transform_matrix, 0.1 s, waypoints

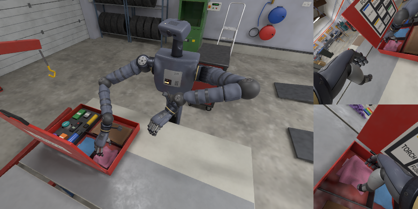R 578 -319 82, 1 0 -100, 100 -7 1, 73, tips 15 3 124, 21 91 125, 4 91 125, -13 91 122, -27 91 108. L 480 4 318, 14 -11 -98, -77 62 -18, 39, tips 15 -20 124, 21 -74 125, 4 -74 126, -13 -74 122, -27 -77 109. Base. Camera 972 177 982, -70 -24 -67, -33 95 1
right matrix: 0.069 0.998 0.014 0.578 0.998 -0.069 -0.005 -0.319 -0.004 0.014 -1.000 0.082; gripper: 0.073; thumb: 0.015 0.003 0.124; index: 0.021 0.091 0.125; middle: 0.004 0.091 0.125; ring: -0.013 0.091 0.122; little: -0.027 0.091 0.108
left matrix: -0.626 -0.767 0.140 0.480 -0.780 0.616 -0.114 0.004 0.001 -0.180 -0.984 0.318; gripper: 0.039; thumb: 0.015 -0.020 0.124; index: 0.021 -0.074 0.125; middle: 0.004 -0.074 0.126; ring: -0.013 -0.074 0.122; little: -0.027 -0.077 0.109
base: 0.000 0.000 0.000

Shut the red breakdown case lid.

right matrix: 0.070 0.997 0.018 0.577 0.998 -0.070 -0.002 -0.321 -0.001 0.018 -1.000 0.094; gripper: 0.070; thumb: 0.015 0.005 0.124; index: 0.021 0.089 0.125; middle: 0.004 0.089 0.125; ring: -0.013 0.089 0.122; little: -0.028 0.091 0.108
left thumb: 0.015 -0.021 0.125; ring: -0.013 -0.075 0.122; little: -0.027 -0.076 0.109
base: 0.000 0.000 0.001
